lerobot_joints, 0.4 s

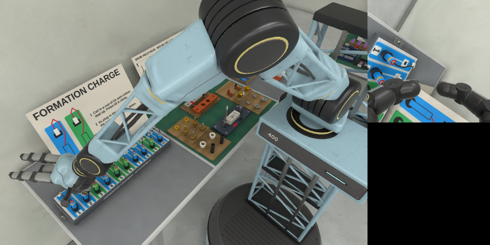R joints 2 47 -30 107 45 -6 -15, 738 -426 169, 36 -56 -75, 53 -54 65, 23, tips 0 -24 157, 30 125 157, 0 22 161, -30 125 157. Torso joints 580. Base. Camera 779 184 915, -48 -52 -70, -74 67 1
{"j1.pos": 2.4, "j2.pos": 47.4, "j3.pos": -29.9, "j4.pos": 107.1, "j5.pos": 45.4, "j6.pos": -5.6, "j7.pos": -15.3, "grip.pos": 15, "thumb_x.pos": 0.0, "thumb_y.pos": -24.2, "thumb_z.pos": 157.5, "index_x.pos": 30.3, "index_y.pos": 124.7, "index_z.pos": 157.0, "middle_x.pos": 0.0, "middle_y.pos": 21.7, "middle_z.pos": 160.6, "ring_x.pos": -30.3, "ring_y.pos": 125.0, "ring_z.pos": 156.5, "t1.pos": 579.6, "forward.pos": 0.0, "left.pos": 0.0, "turn_left.pos": 0.0}

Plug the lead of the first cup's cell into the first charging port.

{"j1.pos": 8.2, "j2.pos": 46.3, "j3.pos": -26.2, "j4.pos": 104.1, "j5.pos": 34.2, "j6.pos": 1.2, "j7.pos": -24.3, "grip.pos": 15, "thumb_x.pos": 0.0, "thumb_y.pos": -24.4, "thumb_z.pos": 157.6, "index_x.pos": 30.3, "index_y.pos": 124.9, "index_z.pos": 156.8, "middle_x.pos": 0.0, "middle_y.pos": 21.8, "middle_z.pos": 160.5, "ring_x.pos": -30.3, "ring_y.pos": 125.0, "ring_z.pos": 156.5, "t1.pos": 579.6, "forward.pos": 0.2, "left.pos": 0.0, "turn_left.pos": 0.0}
